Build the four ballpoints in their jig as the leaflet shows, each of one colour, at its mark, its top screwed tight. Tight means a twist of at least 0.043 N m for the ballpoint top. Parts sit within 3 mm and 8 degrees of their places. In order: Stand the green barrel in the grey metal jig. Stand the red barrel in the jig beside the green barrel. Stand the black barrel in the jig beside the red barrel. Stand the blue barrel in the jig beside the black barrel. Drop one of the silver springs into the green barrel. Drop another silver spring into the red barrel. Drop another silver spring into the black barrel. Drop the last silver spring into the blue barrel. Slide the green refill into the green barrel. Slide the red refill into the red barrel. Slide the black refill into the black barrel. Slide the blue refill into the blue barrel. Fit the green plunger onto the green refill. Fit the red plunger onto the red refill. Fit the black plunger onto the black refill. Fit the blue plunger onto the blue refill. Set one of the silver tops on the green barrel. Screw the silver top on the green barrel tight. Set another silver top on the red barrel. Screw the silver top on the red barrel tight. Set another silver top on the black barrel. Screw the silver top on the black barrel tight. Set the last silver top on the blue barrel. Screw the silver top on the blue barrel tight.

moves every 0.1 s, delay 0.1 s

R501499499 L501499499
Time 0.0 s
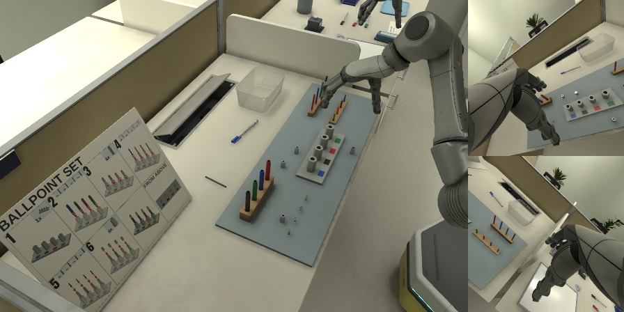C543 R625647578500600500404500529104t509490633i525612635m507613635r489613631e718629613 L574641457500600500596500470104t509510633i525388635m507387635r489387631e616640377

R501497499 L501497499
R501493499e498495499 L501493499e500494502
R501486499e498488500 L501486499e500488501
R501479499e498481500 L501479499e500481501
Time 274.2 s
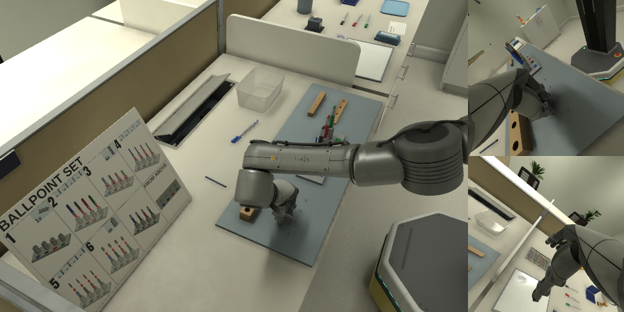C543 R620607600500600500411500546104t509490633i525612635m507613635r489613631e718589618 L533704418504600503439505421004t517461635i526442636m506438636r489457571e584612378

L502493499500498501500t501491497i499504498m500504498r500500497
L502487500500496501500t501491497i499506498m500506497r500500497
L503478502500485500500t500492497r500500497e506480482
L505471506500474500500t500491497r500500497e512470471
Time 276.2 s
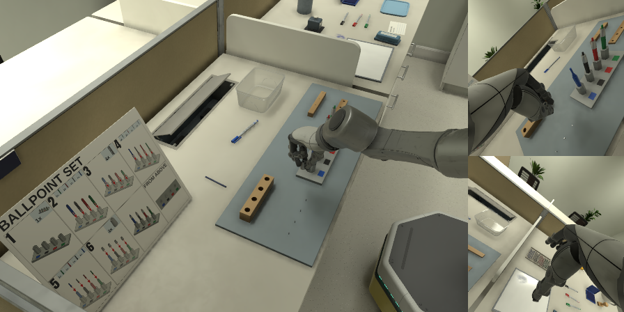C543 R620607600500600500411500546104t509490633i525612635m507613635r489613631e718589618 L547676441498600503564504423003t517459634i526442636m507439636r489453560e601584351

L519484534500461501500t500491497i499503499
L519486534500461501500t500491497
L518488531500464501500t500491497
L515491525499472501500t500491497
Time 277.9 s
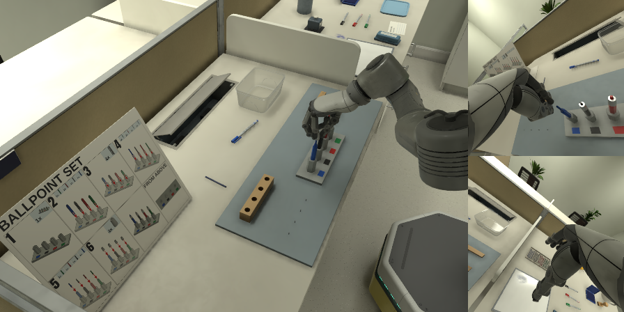C543 R620607600500600500411500546104t509490633i525612635m507613635r489613631e718589618 L558668461495600500599505490003t517459634i526442636m507439636r489453560e587601370

Lt500491497
Lt500491497e503518497
Lt500491497e506534496
Lt500491497e508542497
L501500499t500491497e509543499
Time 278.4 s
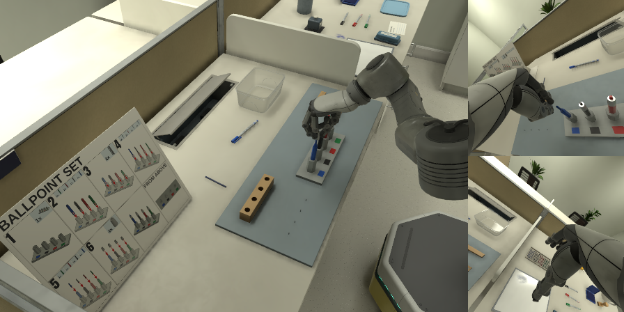C543 R620607600500600500411500546104t509490633i525612635m507613635r489613631e718589618 L558668461495600500599505490003t517459634i526442636m507439636r489453560e588607369

Lt500491498m499507497e511546502
Lt500491498e513550505
Lt500491497e514550508
Lt500491497m500506497e515550512
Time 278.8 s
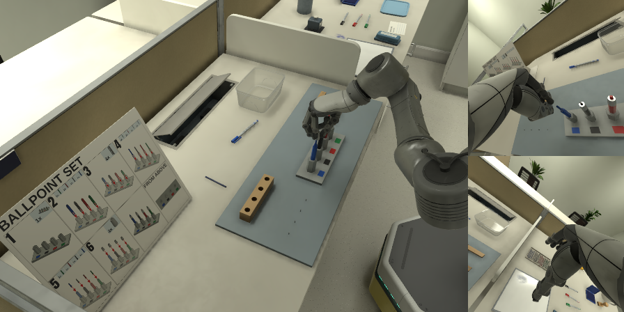C543 R620607600500600500411500546104t509490633i525612635m507613635r489613631e718589618 L558668461495600500599505490003t517459635i526442636m506439636r489453560e593625369

Lt500491497e514542513
Lt499491497
Lt499491497
Lt499491497
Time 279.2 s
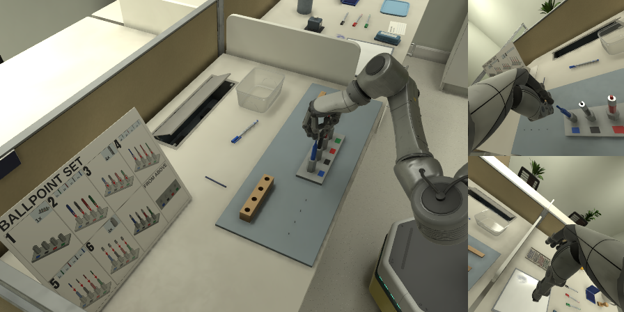C543 R620607600500600500411500546104t509490633i525612635m507613635r489613631e718589618 L558668461495600500599505490003t517459635i526442636m506439635r489453560e598641372

Lt499491497
Lt499491497
L502500503t499494498i500502499m500504498
L503502510t499494498r500501502
L503506511t499493498
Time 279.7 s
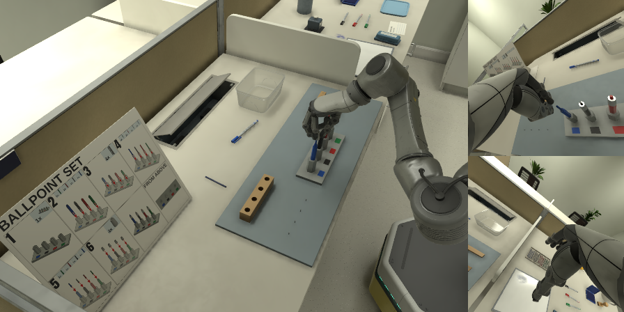C543 R620607600500600500411500546104t509490633i525612635m507613635r489613631e718589618 L558668461495600500599505490003t517459635i526442636m506439635r489453560e598641372

L502510506t499493498
L501512500t499493498
L501513499t499493498m500505498r500500501
L501511499t499493498
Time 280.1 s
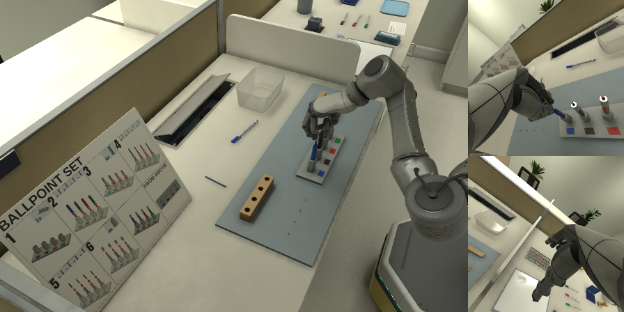C543 R620608600500600500411500546104t509490633i525612635m507613635r489613631e718589618 L559672464495600500599505490003t517459635i526442636m506439635r489454562e598644375

L501509499t499493498
L501507500t499493498
L501506500t499493498
Lt499493498
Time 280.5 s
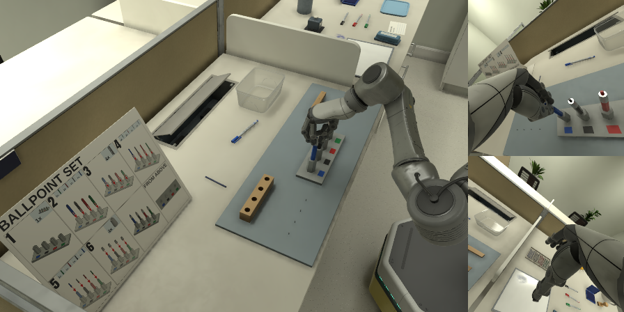C543 R620607600500600500411500546104t509490633i525612635m507613635r489613631e718589618 L559676464495600500599505490003t517460635i526442636m507439635r489454563e600646375

L501501499t499493498
Lt499493498
Lt499493498
Lt499493498
L500500499500515500500t499492498
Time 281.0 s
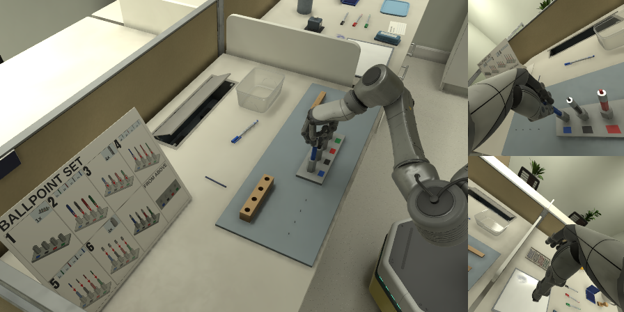C543 R620607600500600500411500546104t509490633i525612635m507613635r489613631e718589618 L559677464495600500599505490003t517459635i526442636m507439635r489454563e600646375

L500500498500539499500t499492498
L501500496500556499500t499492497r500500499
L501500496501562500500t499491497i499503499m500506497
L500500497502558500500t499490497r500500498
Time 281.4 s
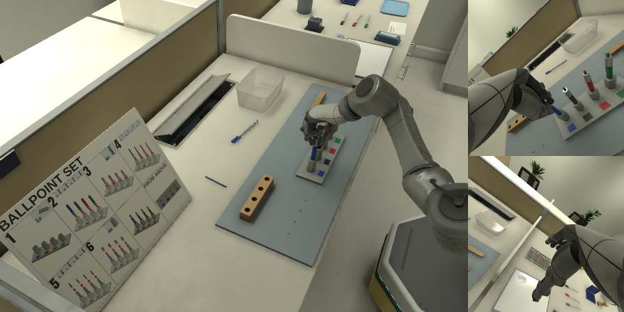C543 R620607600500600500411500546104t509490633i525612635m507613635r489613631e718589618 L559678464496600500585503447003t517459635i527441636m507439635r489454563e601636363

L499499498502551499500t499490497i498504499e487441490
L499499498502546499500t499490497r499499499
L498499497501544499500t499490497
L498499497501544499500t499490496
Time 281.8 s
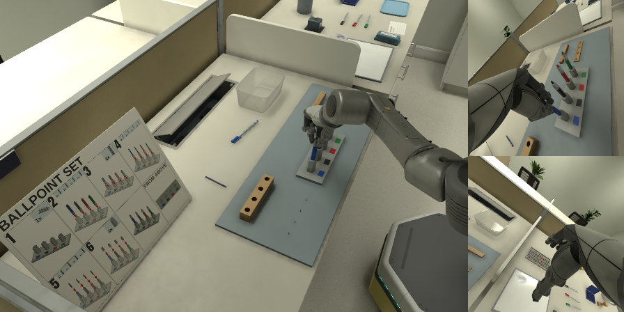C543 R620607600500600500411500546104t509490633i525612635m507613635r489613631e718590618 L559678463498600503519504402003t517459634i526441636m507439635r489454561e598613357

L499499499500545499500t499490496i499505498r500500499
L500499501498551500500t499490497
L500499501496556501500t499490497
L501498502495559503500t499490497
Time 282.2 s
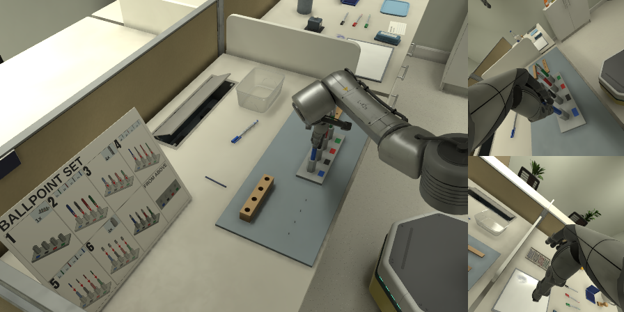C543 R620607600500600500411500546104t509490633i525612635m507613635r489613631e718589618 L558678463499600503462503407003t517459634i526442636m507439635r489453560e590610366

L501498502494559504500t499490497i499504499e475504556
L502498501495560506500t499490497e478496553
L502498500496560507500t499490497
L502498500498559507500t499489496e488496538
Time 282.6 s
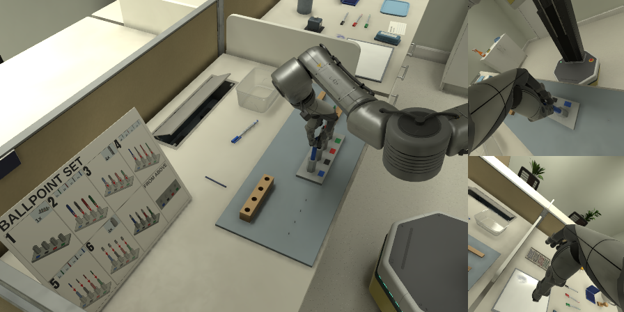C543 R620607600500600500411500546104t509490633i525612635m507613635r489613631e718589618 L558678463492600500403493475003t517459634i526442636m507438635r489453560e581612386

L501498500499559507500t499489497i499503499m499507497e491492530
L500498499500559506500t499489497e491481526
L500498499500559504500t499489497e492475522
L500498500499559502500t499489496e493473521
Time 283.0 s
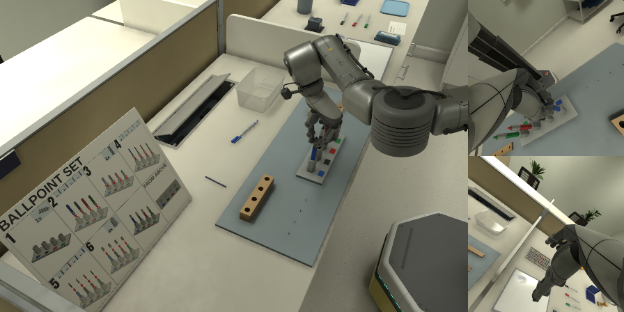C543 R620607600500600500411500546104t509490633i525612635m507613635r489613631e718589618 L558678464487599510417484554003t517460635i526442636m506438635r489453560e577608397

L500498500499556501500t499492497i499502499m500506498e496480514
L500498500499537500500t500497499i500501499m500502499
L500498499500512500500t500501500i500501500m500499500
L501500499500480501500i500499500
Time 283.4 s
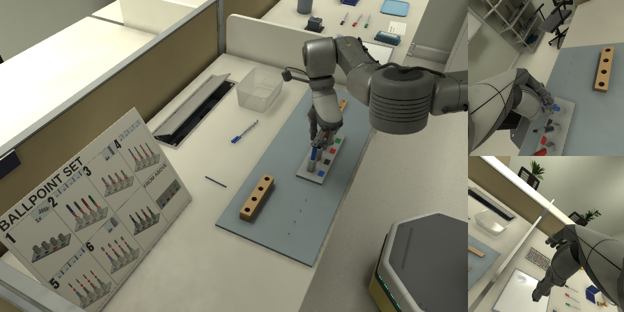C543 R620607600500600500411500546104t509490633i525612635m507613635r489613631e718589618 L558677464495599515465484592004t517460635i526441636m506438635r489453560e575599402

L501499500500455501500t500501500m500499500e500501499
L502499500500442500500t500501500i500498500m500499500
L501498500500440500500t500503500i500497500m500497500
L501499499500440500500t499505500i500491500m500493500r500501503e504499482
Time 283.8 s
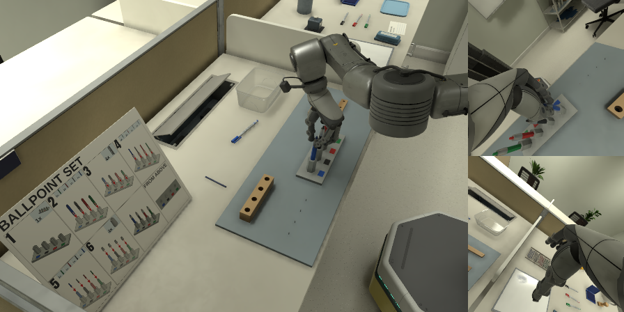C543 R620608600500600500411500546104t509490633i525612635m507613635r489613631e718590618 L558677464486599509418484555008t516462635i526439636m506436636r489453560e576600400

L501499499501440500500t499506500i499491500m501492500r501503506
L501499499501439500500i499494500m501496500r501502508
L501499500501440500500m501500500r500502507e510497467
L501499500502440500500m500502500r500500505
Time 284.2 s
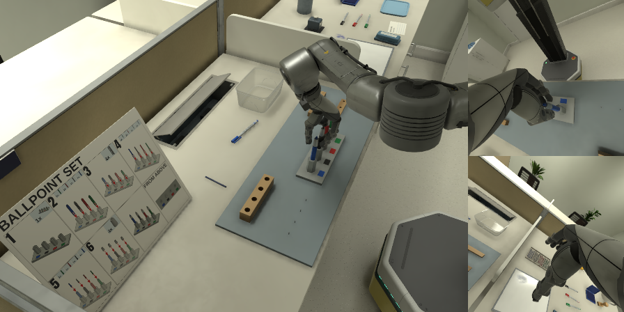C543 R620607600500600500411500546104t509490633i525612635m507613635r489613631e718589618 L558677464484599495405483475022t515468635i525431636m507429636r490456567e578600391

L500499500502440500500e513491465
L500499499502440500500
L500499499501440500500r500500501
L501499499501443501500t500499500i500501500
